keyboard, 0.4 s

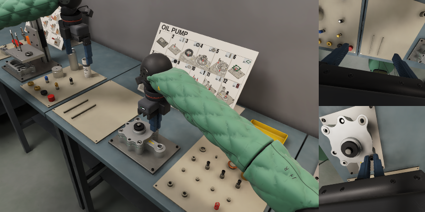R 2 534 588, 0 100 0, 64 -1 77, 10. L -282 405 818, -1 100 0, 77 0 -64, 110. Base. Camera 1388, 2 61 79, 100 -3 0

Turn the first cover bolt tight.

R> x3
